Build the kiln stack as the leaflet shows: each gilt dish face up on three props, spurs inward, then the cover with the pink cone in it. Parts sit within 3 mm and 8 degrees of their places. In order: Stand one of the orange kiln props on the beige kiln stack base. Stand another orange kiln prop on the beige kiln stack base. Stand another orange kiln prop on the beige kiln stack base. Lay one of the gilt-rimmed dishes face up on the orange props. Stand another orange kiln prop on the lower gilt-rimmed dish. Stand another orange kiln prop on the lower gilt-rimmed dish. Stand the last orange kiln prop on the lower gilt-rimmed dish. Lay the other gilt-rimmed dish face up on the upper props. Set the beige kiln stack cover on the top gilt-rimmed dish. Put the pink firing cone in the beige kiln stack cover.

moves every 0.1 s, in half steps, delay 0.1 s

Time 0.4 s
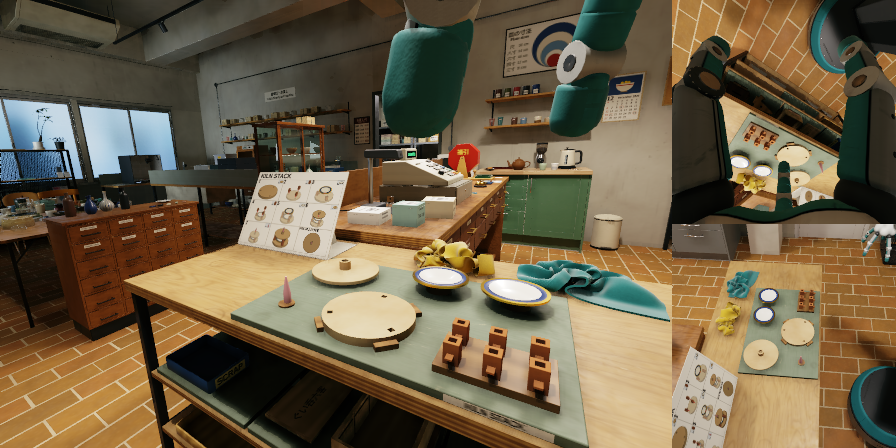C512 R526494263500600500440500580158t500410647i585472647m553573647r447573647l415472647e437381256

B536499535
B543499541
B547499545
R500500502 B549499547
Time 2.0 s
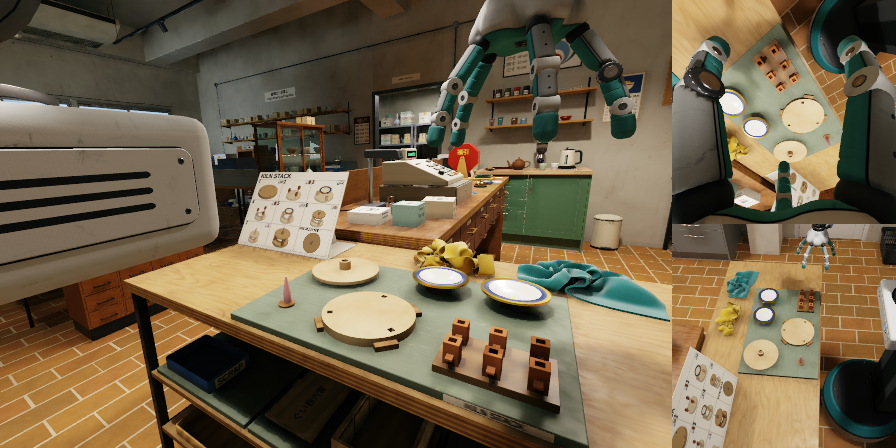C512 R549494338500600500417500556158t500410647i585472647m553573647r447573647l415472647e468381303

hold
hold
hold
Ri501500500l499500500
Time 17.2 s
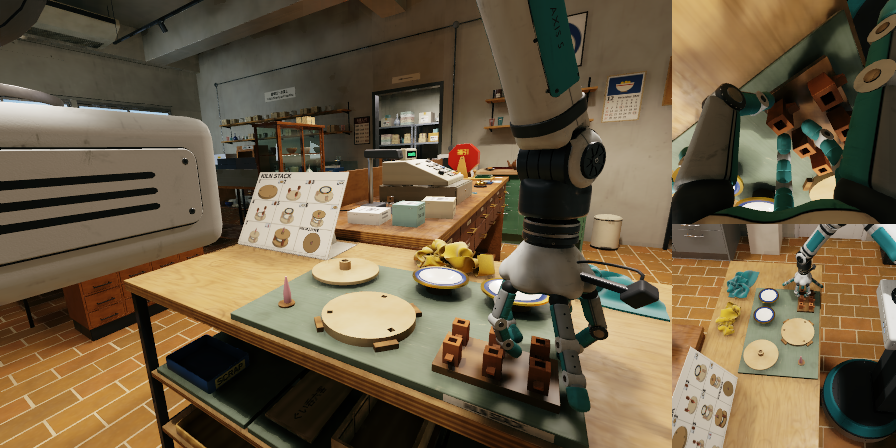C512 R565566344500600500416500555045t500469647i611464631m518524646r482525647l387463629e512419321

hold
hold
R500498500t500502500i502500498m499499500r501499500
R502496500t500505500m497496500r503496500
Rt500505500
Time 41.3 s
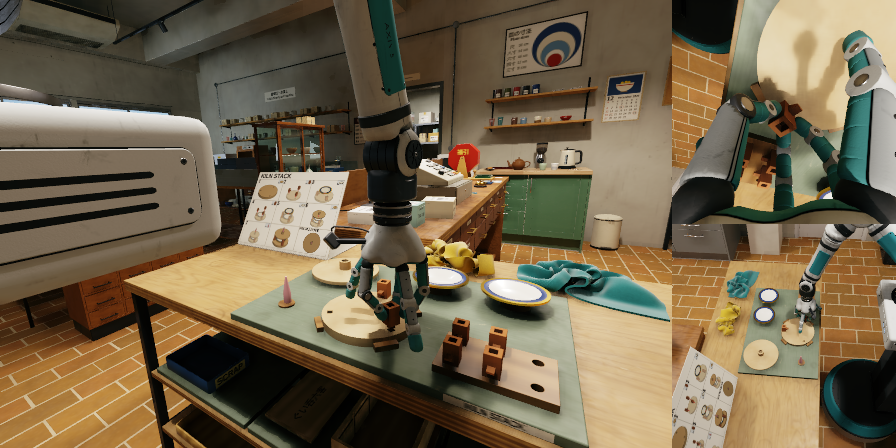C512 R520562367500600500590500543020t500481646i590471645m510514646r489514646l402468641e490406338

R500500498
hold
hold
R498500498
R498502498m498488494
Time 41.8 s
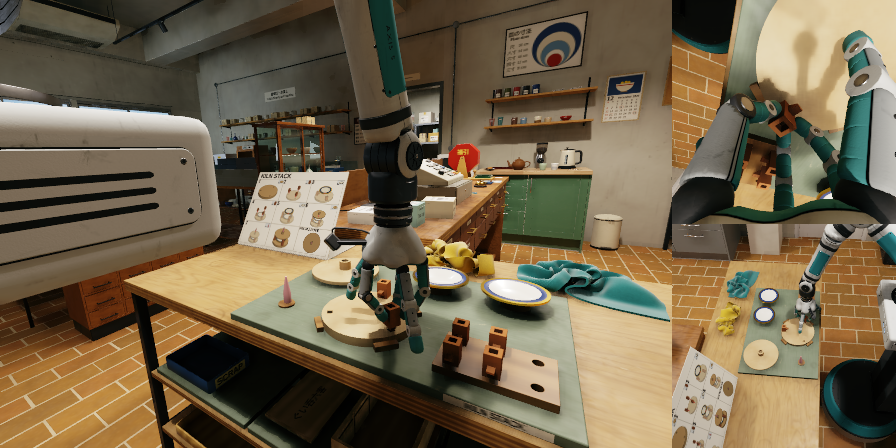C512 R520562367500600500590500543020t500481646i590471645m510514646r489514646l402468641e490406338

R500502498
R500504498
R500504498
R500504498
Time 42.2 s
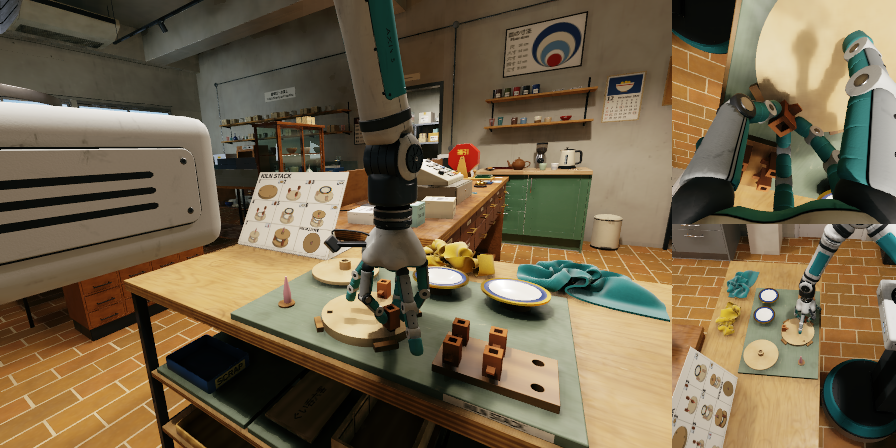C512 R520563367500600500590500543020t500481646i590471645m511514646r489514646l402468641e491407338

R500504498
R501504496
R500504498
R500504498
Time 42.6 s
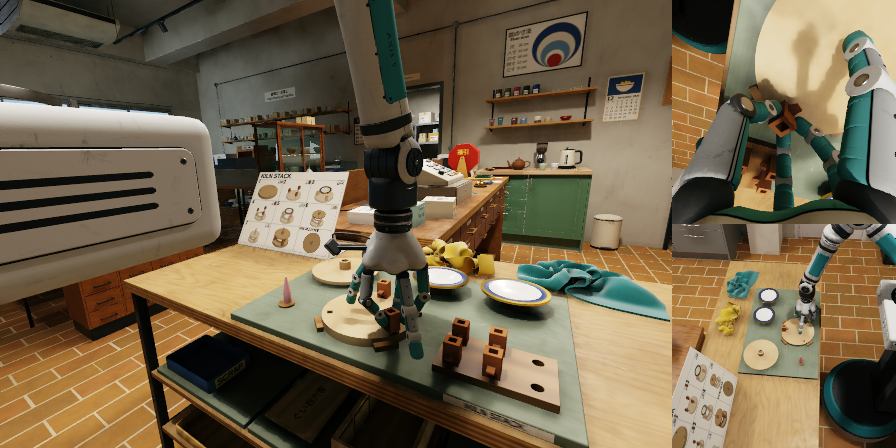C512 R520565367500600500590500543020t500481646i590471645m511514646r489514646l402468641e492408339

R500504498
R498502498
R498504498
hold
hold
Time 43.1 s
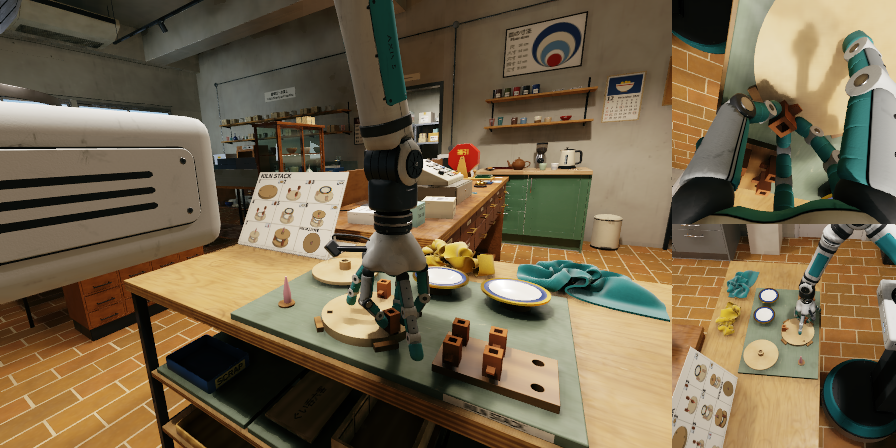C512 R520565367500600500590500543020t500482646i590471645m511514646r489514646l402468641e492409339

R498502498t500513493m498491496r502492496
Rt500504498m499497499r501497499l499500500
R498500498t500499500m501500500r499500500
Rm501500500r499500500
Rm501500500r499501500
Rt500499500m501501500l501500501
Rt500497500m502502500r498502500l500500501
Rt500493500i508498496m505507500r495506500l496498497
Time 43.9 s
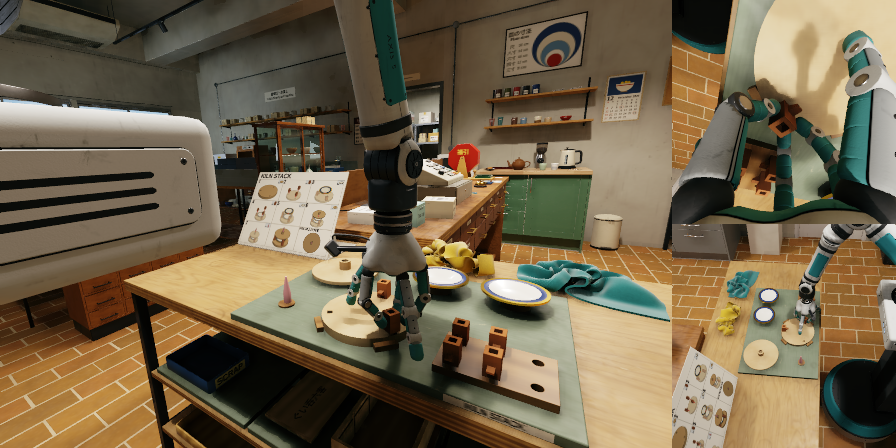C512 R520565367500600500590500543024t500479647i590471645m511516646r488516646l401468641e492408339

Rt500491500i513496492m507509500r494508500l493498495
Ri513496492m505507500l489497491
Ri513496491l491497493
Ri510496492l493498494
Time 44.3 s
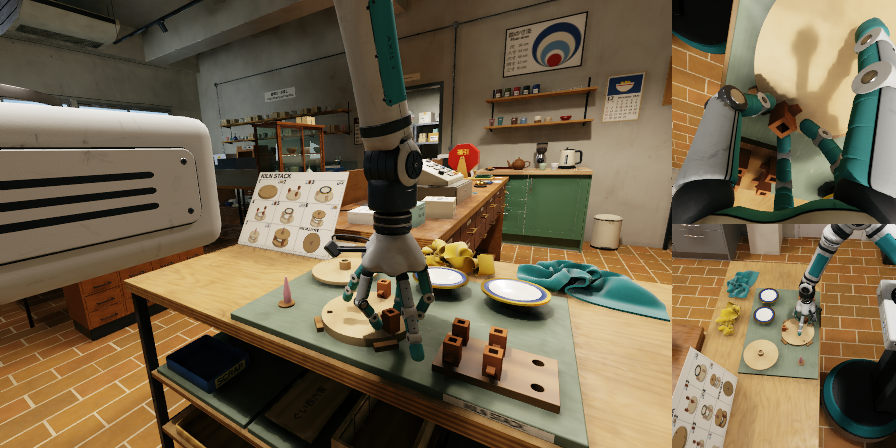C512 R520565367500600500590500543042t500471647i600468639m517523646r483523646l396466637e492409339

Ri508497493l494498494
hold
Ri503499497
hold
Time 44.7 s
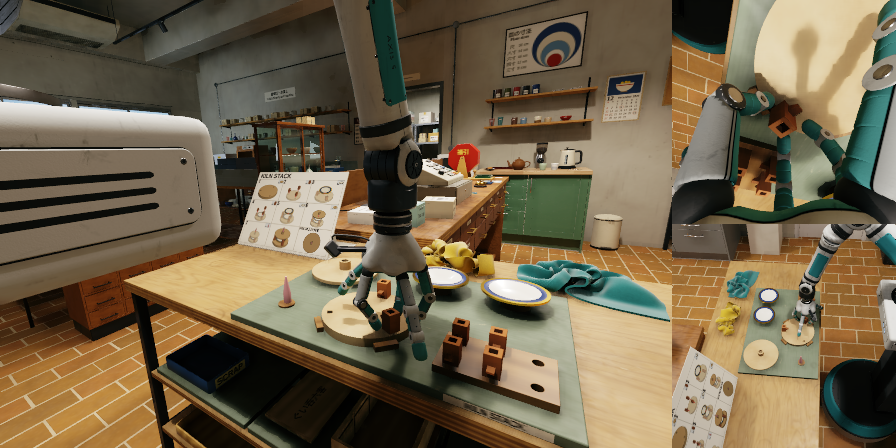C512 R520565367500600500590500543045t500470647i611464630m518524646r482524646l389464631e492409339

hold
R500490498
R500482498
R498472498
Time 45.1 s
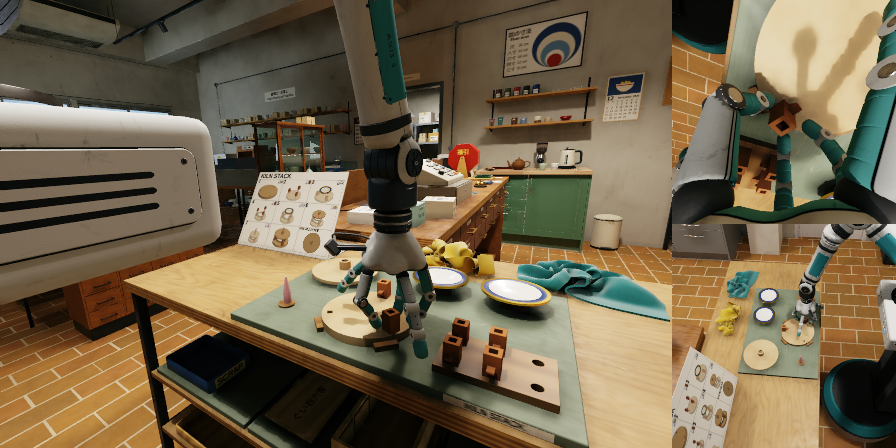C512 R520564367500600500590500543045t500470647i612463629m518524646r482524646l388464629e491408339

R501466496500502500500
R506460491500510500500
R513458486500520500500
R516468478500530500500
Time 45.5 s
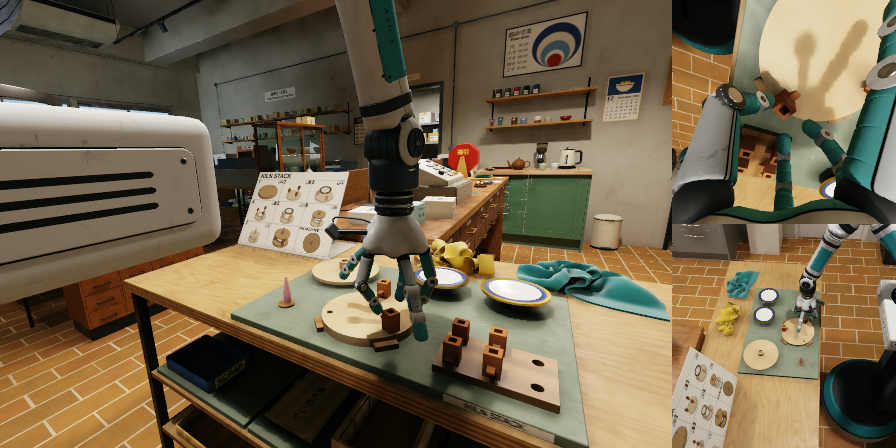C512 R521557366500600500592500539045t500470647i612463629m518524646r482524646l388464629e489403335

R519482473500536500500
R521492471500538500500
R523496472500538500500
R523498472500538500500
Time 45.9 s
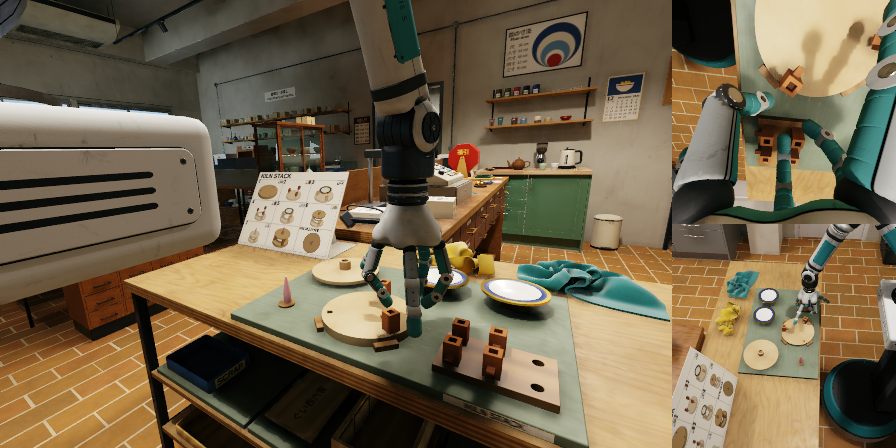C512 R525553361500600500599500513045t500470647i612463629m518524646r482524646l388464629e489400331

R521498473500536500500
R521500473500536500500
R521500471498538500500
R523498472498538500500
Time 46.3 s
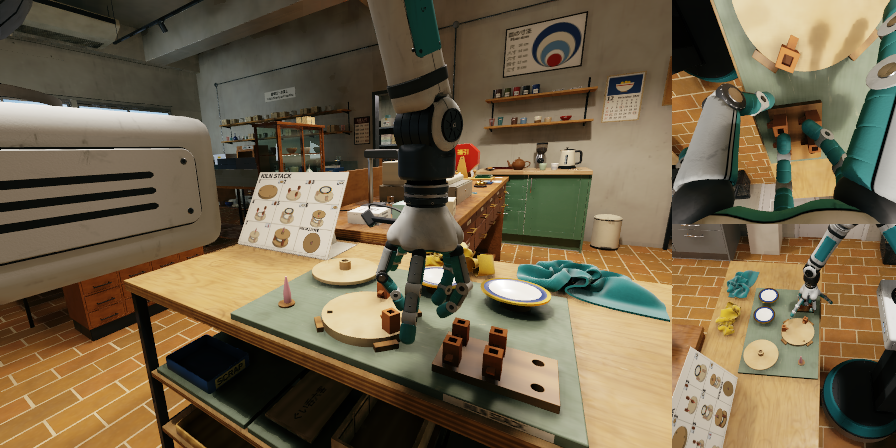C512 R530553355500600500599500485045t500470647i612463629m518524646r482524646l388464629e491400327

R523498472500538500500
R521502471500538500500
R519508471500536500500
R519522475500532498500
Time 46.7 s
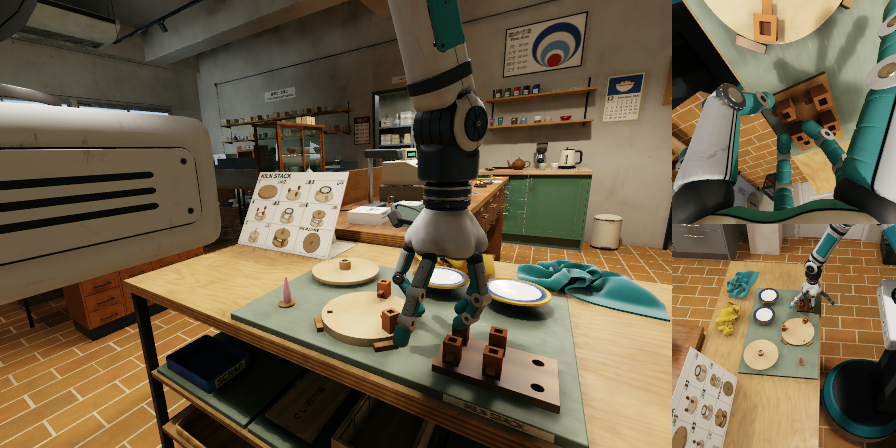C512 R534554350500600500592500461045t500470647i612463629m518524646r482524646l388464629e494401324

R518532481500526498500
R510536490500514500500
R503532494500506500500
R499526496
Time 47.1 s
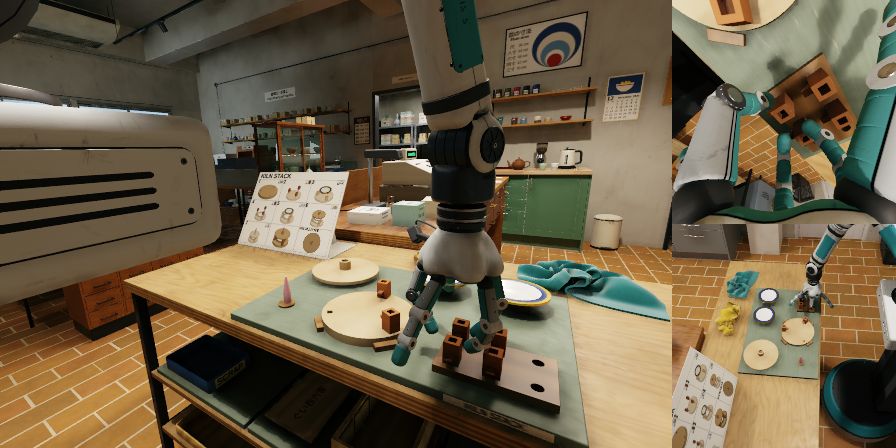C512 R538561346499600500583500444045t500470647i612463629m518524646r482524646l388464629e500405324

R498520498
R500514498
R500508498
R500504498
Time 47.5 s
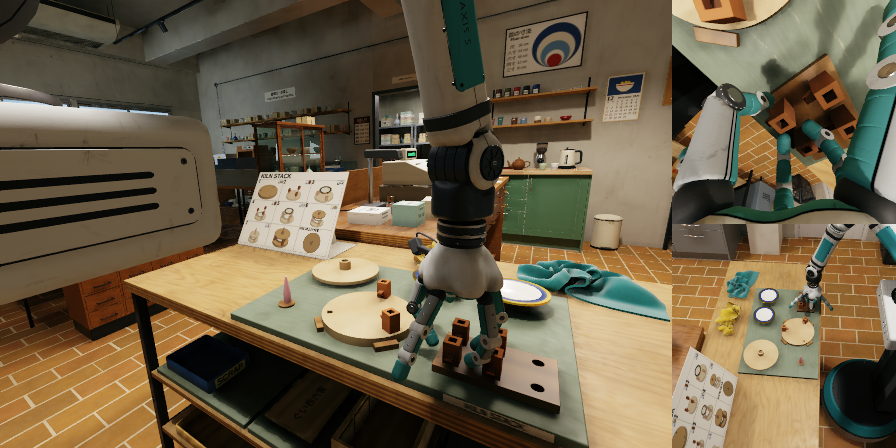C512 R538565346500600500583500444045t500470647i612463629m518524646r482524646l388464629e502409325

hold
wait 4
R496498499
hold
hold
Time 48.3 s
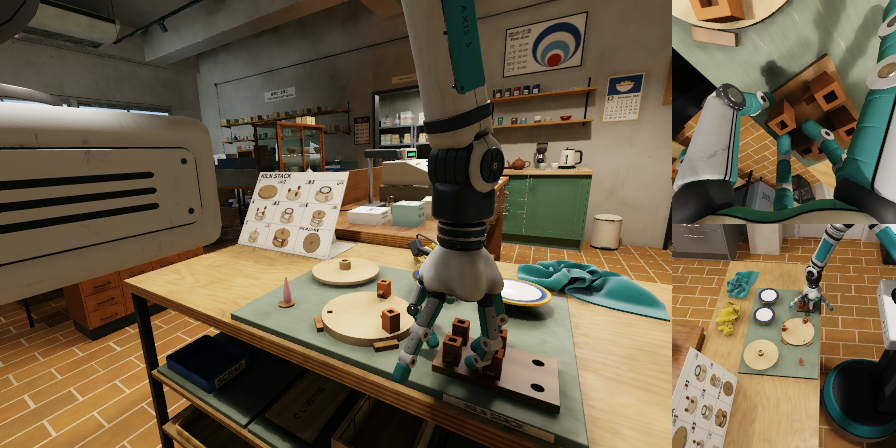C512 R538566346500600500583500444045t500470647i612463629m518524646r482524646l388464629e503409326

hold
R498498500t500504500m498498500r502498500
R496498499t500505500m497497500r503497500
R496498499t500505500m497497500
Rt500505500m498496500r502497500
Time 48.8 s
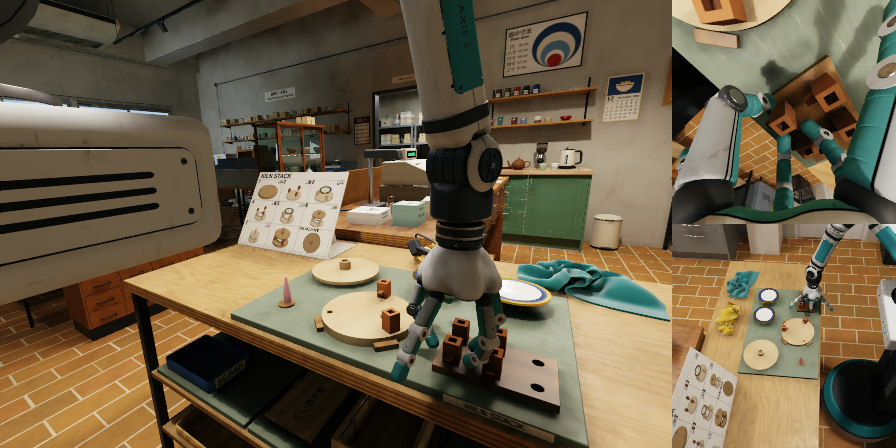C512 R538565346500600500583500444040t500473647i612463629m517523646r483523646l388464629e503409326

Rt500505500m498496500r502497500
Rt500505500m498496500r502497500
Rt500505500m497496500r502496500
Rt500505500m497496500r502496500
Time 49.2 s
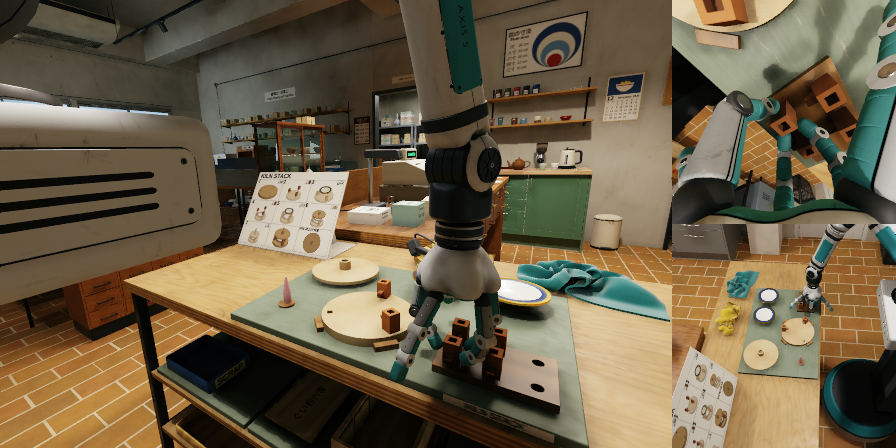C512 R538565346500600500583500444030t500479647i612463629m514519646r486520646l388464629e502409326

Rt500505500m497496500r503496500
Rt500500499m500500499r503496500
Rt500504497i500500501m498497498r502498498l500500501
Rt500510494i498501502m495493495r504494495l503501503
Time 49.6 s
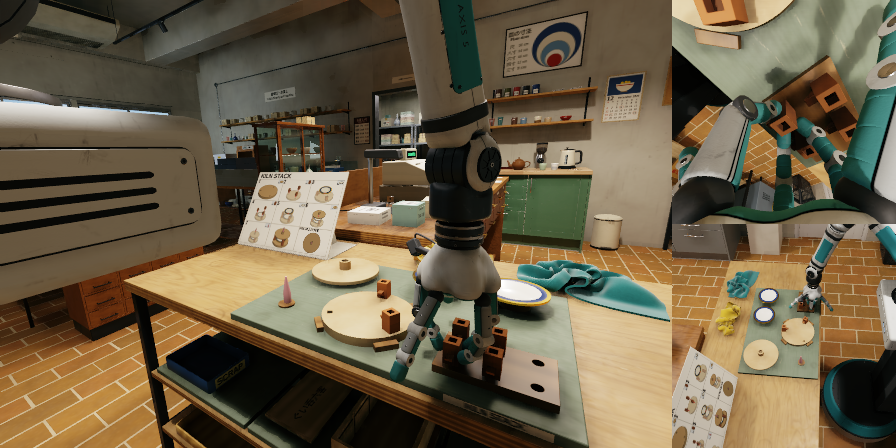C512 R538565346500600500583500444024t500482648i612463629m512517647r488517647l388464629e502409326

R498498500t500513494i494502505m494492496r505493495l506502505
R498492500t500511495i494502505r504493496l506502505
R498486498i494502505m496492496l506502505
R498482498i494502505l506502505
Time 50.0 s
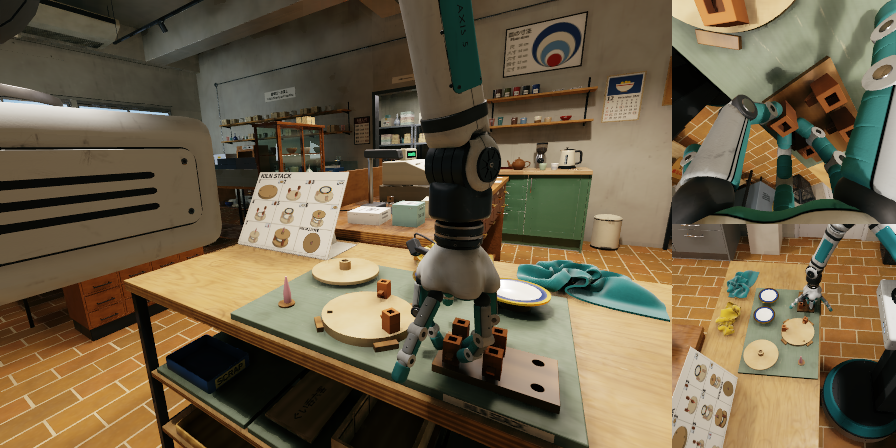C512 R537565346500600500583500444022t500483646i608465633m511516646r489517646l392465633e502409326

R500478500i494502504l506502504
R500470502i494502504r503492496l506502504
R500462500500498500500i494502504l507502504
R494450501500492500500i493502504l507502504
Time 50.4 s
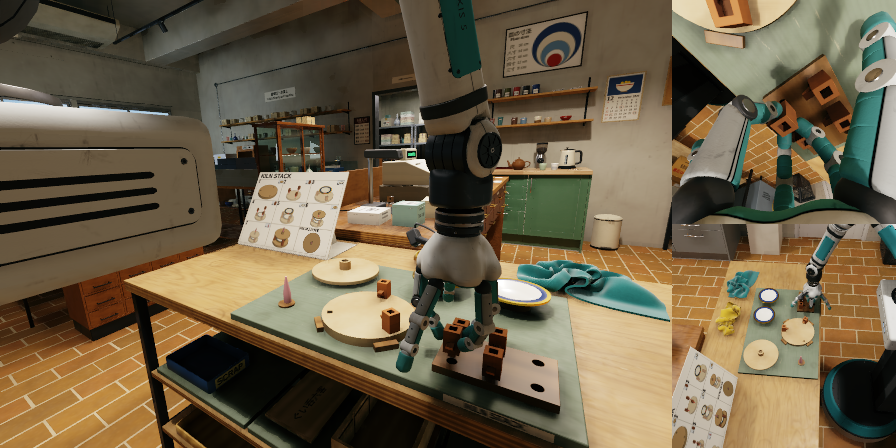C512 R537560347500600500583500444022t500483646i601467638m511516646r489516646l399467639e500406324

R487442506500486500500i493502504l507502504
R479450515500476500500i493502504l506502503
R474466522500466500500i495502503l505502503
R471484523500462500500t500511494i496501502m496491496r504492496
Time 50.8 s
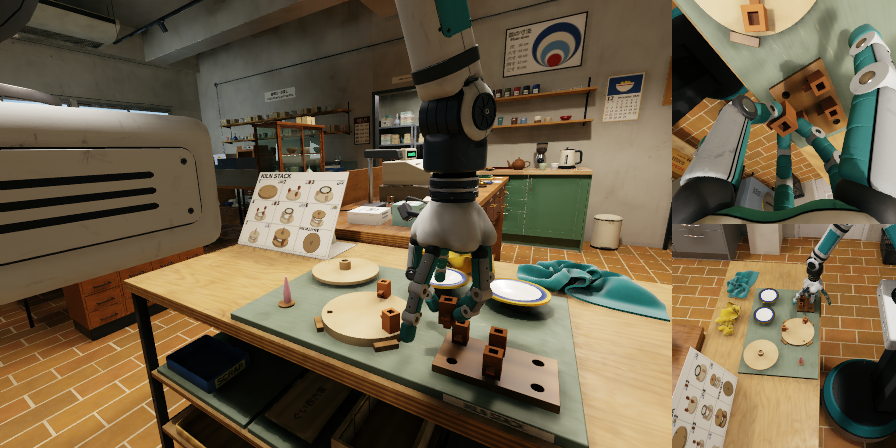C512 R535550348500600500588500453022t500483646i593470643m511516646r488516646l407470643e492398322

R471494523500462500500t500513493i498501501m496490495r504491495
R469498523500460502500t500514492m495489494r505489494
R469498523500460500500t500515491m494489494l501500500
R472498521500462500500
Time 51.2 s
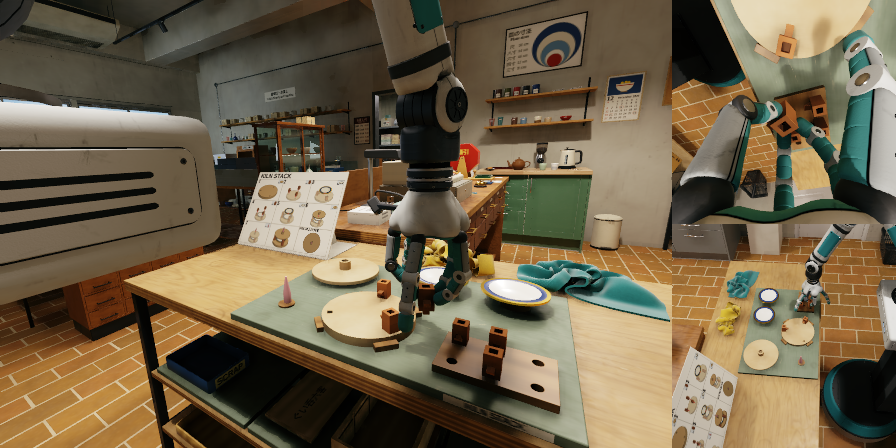C512 R529548354500600500598500480021t500483646i590471645m511515646r489516646l410471645e488396324

R472498521502462500500
R472498521502462500500
R472498521500462500500
R471498523500462500500
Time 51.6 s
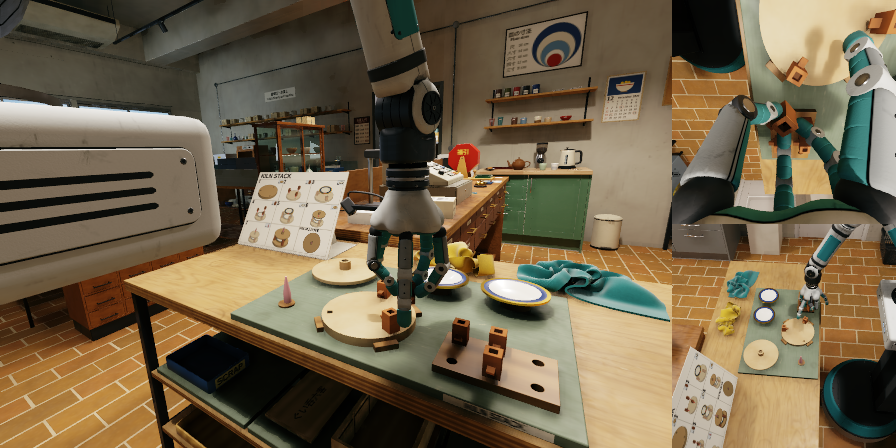C512 R524548358500600500600500506021t500483646i590471645m511516646r489516646l411471645e485396327

R471498525500462502500
R469498525500462502500
R471498523502462500500m495488494
R472496521502460500500
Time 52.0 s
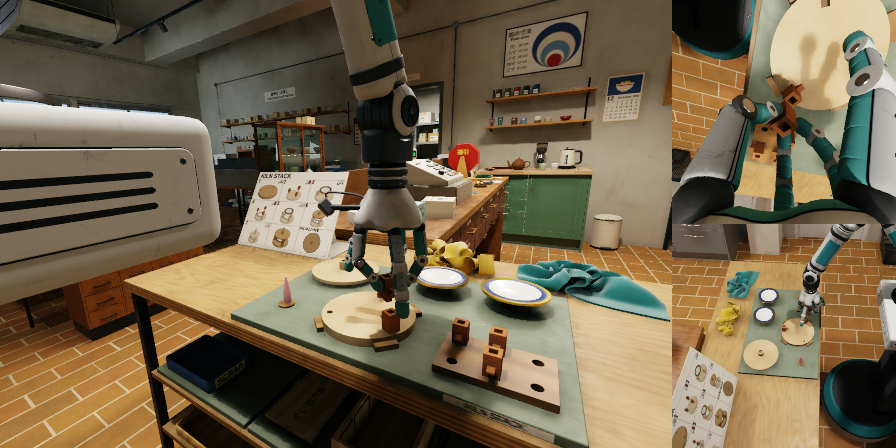C512 R516548364500600500593500537021t500483646i590471645m511516646r489516646l411471645e482396330

R472496521500460500500
R472498521500462500500
R472500521500462500500
R472500521500462500500
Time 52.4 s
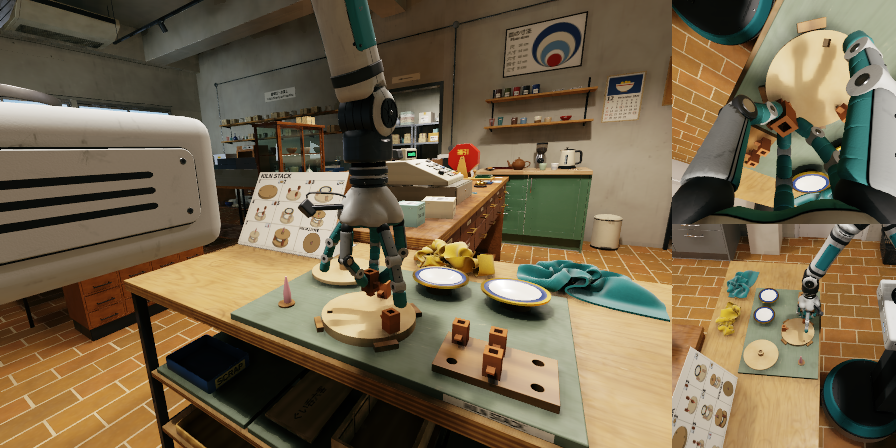C512 R510547369500600500578500563021t500483646i590471645m511515646r489516646l411471645e478395333

R472500521502462500500
R472500521502462500500m496488494r504488494
R472500521500462500500
R473500524500460500500
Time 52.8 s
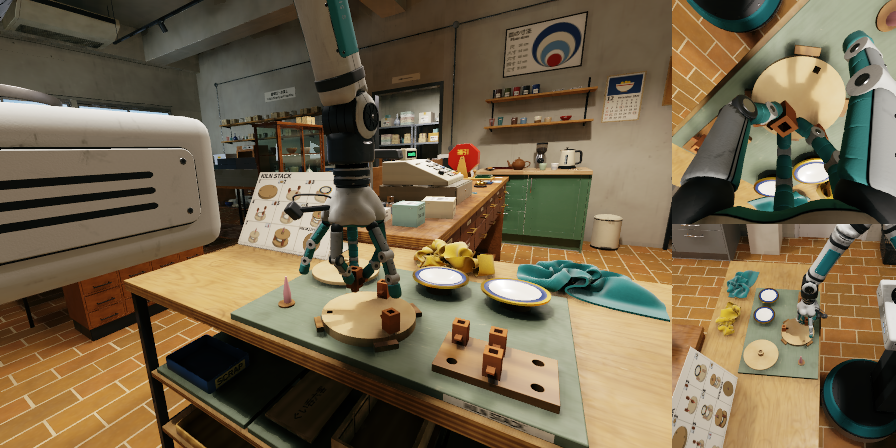C512 R504548374500600500557500582021t500483646i590471645m511515646r489516646l411471645e475395335

R475498524500460500500
R474500522500462500500
R472504519502462502500
R472520519502464502500
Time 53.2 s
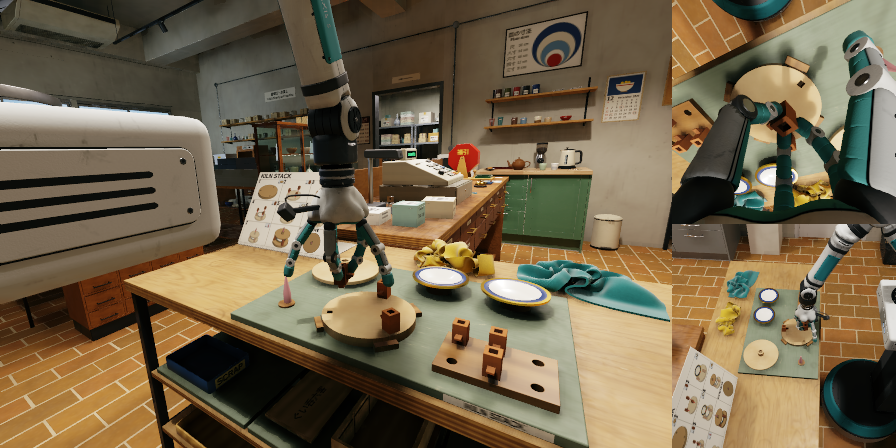C512 R498548380501600500531500595021t500483646i590471645m511515646r488516646l411471645e472396339

R476534518500470500500
R486542512500480500500
R493540505502490500500
R498532498
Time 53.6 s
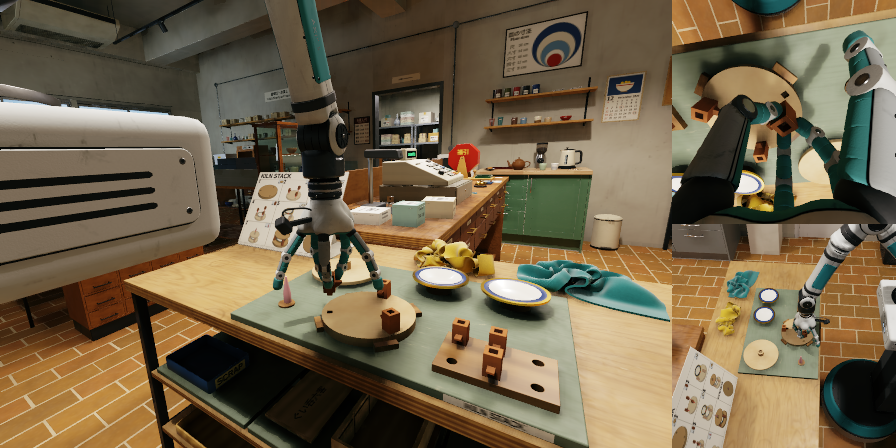C512 R493555384500600500509500600021t500483646i590471645m511515646r488516646l411471645e472400345

R498524498
R498516498
R498510498
hold
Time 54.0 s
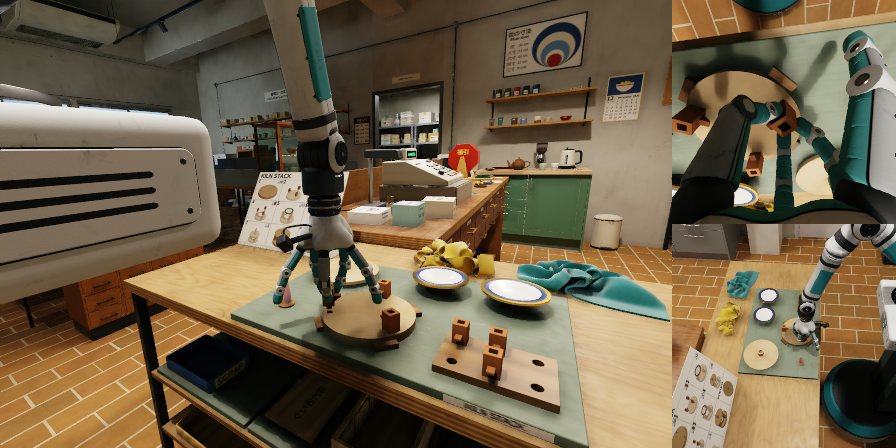C512 R493561384500600500507500600021t500483646i590471645m511515646r488516646l411471645e474404348

hold
hold
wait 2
R503498496
Rm496487493r503488494
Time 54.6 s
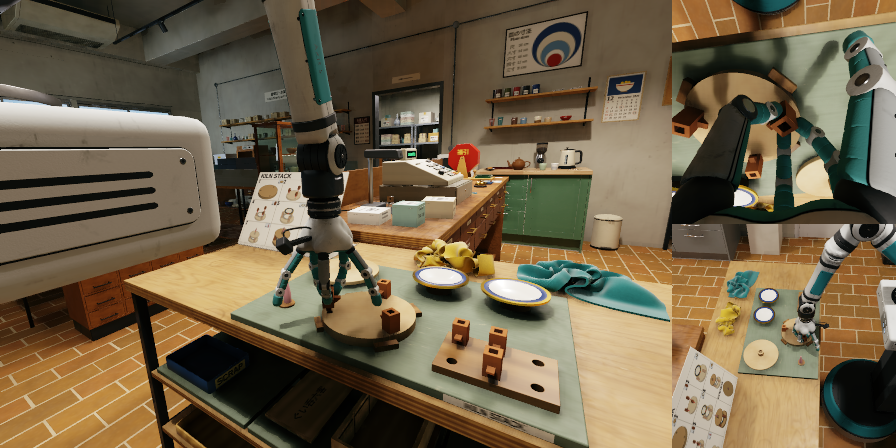C512 R493561384500600500507500600021t500483646i590471645m511515646r488516646l411471645e474405349

hold
hold
R502502498500502500500
R504504499500504500500
